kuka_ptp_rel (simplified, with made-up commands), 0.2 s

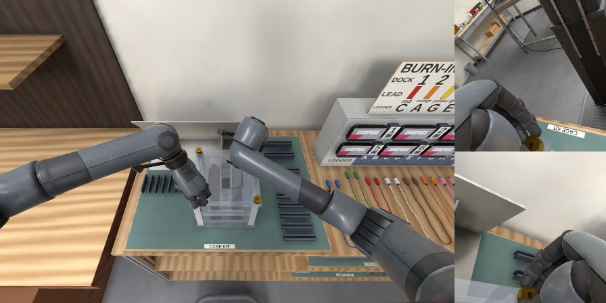R joints 32 25 -50 93 4 -86 81, 602 -94 228, 0 1 -100, 90 -43 0, 16, tips 17 30 124, 25 61 125, 6 64 125, -13 57 121. L joints 41 54 -58 112 99 -77 -78, 404 101 228, 0 0 -100, 69 73 0, 16, tips 18 -28 123, 25 -60 125, 6 -61 125, -13 -54 121. Torso joints 927. Base. Head -1 52. Camera 124 1 815, 62 -1 -78, -1 -100 0

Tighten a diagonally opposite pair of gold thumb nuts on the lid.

R: PTP_REL {A1 1.44, A2 -6.32, A3 1.69, A4 -6.05, A5 -3.69, A6 -9.12, A7 10.96}
R: GRIP(0.8)
L: PTP_REL {A1 3.49, A2 -3.87, A3 -2.15, A4 -3.51, A5 0.90, A6 -8.33, A7 -11.41}
L: GRIP(1.3)
